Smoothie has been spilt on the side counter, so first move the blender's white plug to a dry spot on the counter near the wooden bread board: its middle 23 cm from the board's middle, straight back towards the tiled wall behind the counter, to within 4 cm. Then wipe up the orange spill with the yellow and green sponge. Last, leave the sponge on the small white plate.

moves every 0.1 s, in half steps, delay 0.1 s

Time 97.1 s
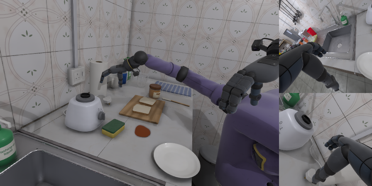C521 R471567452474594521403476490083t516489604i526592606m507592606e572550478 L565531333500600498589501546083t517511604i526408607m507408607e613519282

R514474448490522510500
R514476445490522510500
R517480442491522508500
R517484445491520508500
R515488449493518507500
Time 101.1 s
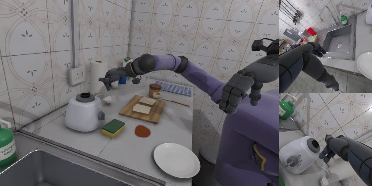C521 R474561418470592527407466511000t544584567i526541607m507541607e562534463 L565531333500600498589501546083t517511604i526408607m507408607e613519282

R484512435524488493500
R481516443523486495500
R477516453524486496500
R471518461524486496500
R465520467524484496500
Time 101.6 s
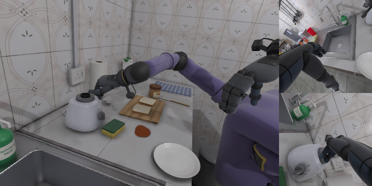C521 R468566403471585544405471492000t544584567i526541607m507541607e554527446 L565530333500600498589501546083t517511604i526408607m507408607e613519282

R462524472524484499500
R458530476521484502500
R457538481520482503500
R457540483521482505500
R456540486521482505500
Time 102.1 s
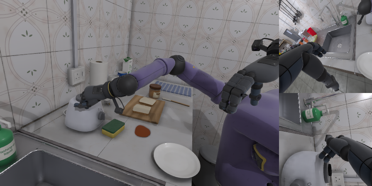C521 R454576396462573557408476470000t544584567i526541607m507541607e547532431 L565531333500600498589501546083t517511604i526408607m507408607e613519282

R456540486521482505500
R455538490518484505500
R456536495517486506500
R459530503514488506500
R463522508511490506500e485554481
